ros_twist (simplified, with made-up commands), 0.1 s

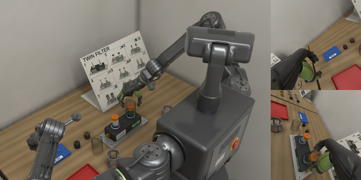R 459 -132 955, 0 0 -100, 72 69 0, 57, tips 15 11 125, 24 82 125, 6 83 125, -10 40 66, -21 39 60. L 443 316 1024, 0 0 -100, -100 1 0, 35, tips 15 -22 124, 24 -72 125, 7 -72 126, -10 -40 66, -21 -39 60. Base. Camera -261 610 1862, 53 -57 -62, -73 -68 1

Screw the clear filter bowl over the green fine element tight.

right_twist: {linear: {x: 0.002, y: -0.001, z: 0.003}, angular: {x: 0.00, y: 0.02, z: 0.04}}
right_gripper: {position: 0.057}
right_thumb: {thumb_x: 0.000, thumb_y: 0.000, thumb_z: 0.000}
right_index: {index_x: 0.000, index_y: 0.000, index_z: 0.000}
right_middle: {middle_x: 0.000, middle_y: 0.000, middle_z: 0.000}
right_ring: {ring_x: 0.000, ring_y: 0.000, ring_z: 0.000}
right_little: {little_x: 0.000, little_y: 0.000, little_z: 0.000}
left_twist: {linear: {x: 0.000, y: 0.000, z: 0.000}, angular: {x: 0.00, y: 0.00, z: 0.00}}
left_gripper: {position: 0.036}
left_thumb: {thumb_x: 0.000, thumb_y: 0.000, thumb_z: 0.000}
left_index: {index_x: 0.000, index_y: 0.000, index_z: 0.000}
left_middle: {middle_x: 0.000, middle_y: 0.000, middle_z: 0.000}
left_ring: {ring_x: 0.000, ring_y: 0.000, ring_z: 0.000}
left_little: {little_x: 0.000, little_y: 0.000, little_z: 0.000}
cmd_vel: {linear: {x: 0.000, y: 0.000}, angular: {z: 0.00}}
